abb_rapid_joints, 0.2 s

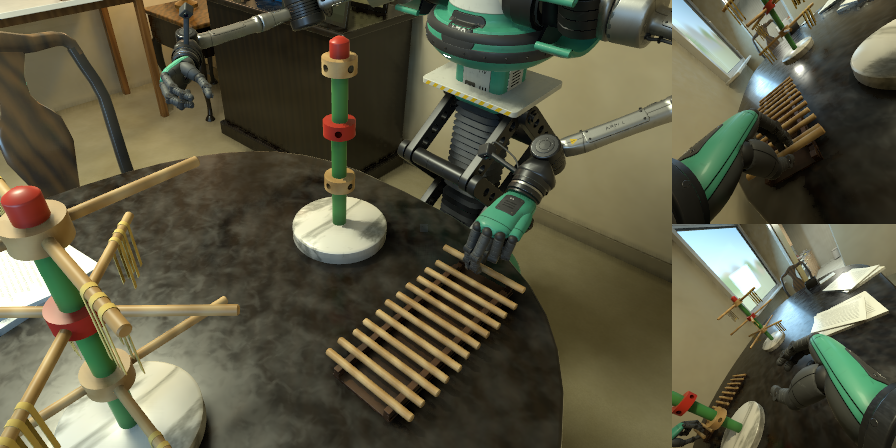R joints 63 50 -52 58 145 -57 -7, 638 -249 220, -11 96 -27, 99 11 1, 30, tips 15 24 124, 24 69 126, 6 69 125, -10 40 67, -21 39 59. L joints 76 93 -108 131 -2 -44 95, 423 335 42, 25 3 -97, -96 -11 -25, 7, tips 15 -35 124, 24 -57 125, 6 -57 125, -10 -40 60, -21 -40 54. Torso joints 230. Base. Camera 1019 674 627, -50 -61 -61, -78 63 0
T_ROB_R: MoveAbsJ [63.2,50.5,-52.4,58.2,145.0,-57.0,-6.5], vmax, fine, tool0;
T_ROB_R: g_MoveTo 30.3;
T_ROB_R: Set_thumb [14.7,23.9,124.4];
T_ROB_R: Set_index [23.8,69.4,125.6];
T_ROB_R: Set_middle [6.2,69.0,125.5];
T_ROB_R: Set_ring [-9.7,40.2,66.5];
T_ROB_R: Set_little [-20.9,38.7,59.4];
T_ROB_L: MoveAbsJ [75.8,92.9,-107.8,131.4,-2.5,-43.6,95.2], vmax, fine, tool0;
T_ROB_L: g_MoveTo 7.0;
T_ROB_L: Set_thumb [15.0,-35.3,124.3];
T_ROB_L: Set_index [23.8,-57.4,125.4];
T_ROB_L: Set_middle [6.5,-57.3,125.3];
T_ROB_L: Set_ring [-9.5,-40.2,59.8];
T_ROB_L: Set_little [-20.8,-40.0,54.1];
Set_torso [230.1];
Set_base [0.0,0.0,0.0];

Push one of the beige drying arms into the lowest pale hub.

T_ROB_R: MoveAbsJ [63.2,50.3,-52.5,58.0,145.0,-57.1,-6.6], vmax, fine, tool0;
T_ROB_R: g_MoveTo 29.9;
T_ROB_R: Set_thumb [14.6,24.0,124.4];
T_ROB_R: Set_index [23.7,68.9,125.8];
T_ROB_R: Set_middle [6.2,69.2,125.5];
T_ROB_R: Set_ring [-9.8,40.2,66.6];
T_ROB_R: Set_little [-21.3,39.3,59.2];
T_ROB_L: MoveAbsJ [76.6,88.9,-105.8,133.4,1.6,-49.1,92.9], vmax, fine, tool0;
T_ROB_L: g_MoveTo 0.0;
T_ROB_L: Set_thumb [16.0,-46.5,121.1];
T_ROB_L: Set_index [22.7,-51.7,123.5];
T_ROB_L: Set_middle [6.0,-51.6,122.5];
T_ROB_L: Set_ring [-9.5,-41.2,56.8];
T_ROB_L: Set_little [-20.8,-40.0,52.1];
Set_base [-0.1,0.1,0.0];
